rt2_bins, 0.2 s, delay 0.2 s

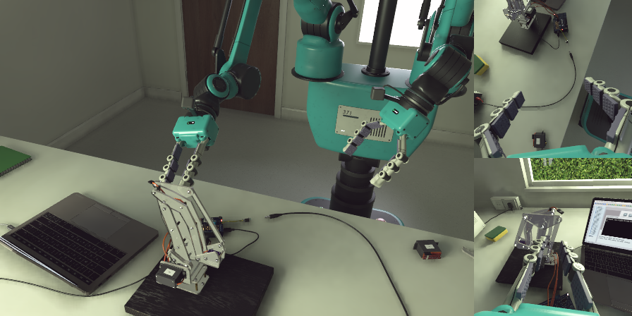R 752 -314 193, 91 9 -41, 0 -97 -22, 30. L 544 17 182, 31 -48 -82, -84 -54 0, 116. Camera 1301 32 635, -80 -31 -52, -36 93 0

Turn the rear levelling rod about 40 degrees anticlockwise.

0 135 128 124 128 128 126 189 128 128 128 128 128 128 0
